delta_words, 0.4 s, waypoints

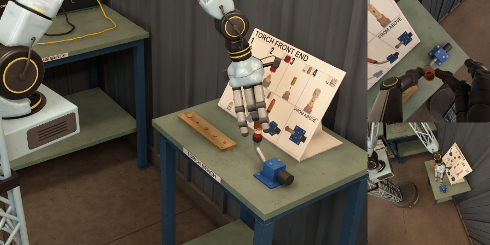R 223 841 1473, 32 94 -11, -22 -3 -97, 23, tips 0 -24 175, 30 94 176, 0 22 177, -30 96 176. Base. Camera 1880, 0 51 86, 100 -1 0

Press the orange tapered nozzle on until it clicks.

R left 2 down 4 tipaway 0 close 14t500517494i500501500m500474489r500500500 B500500501
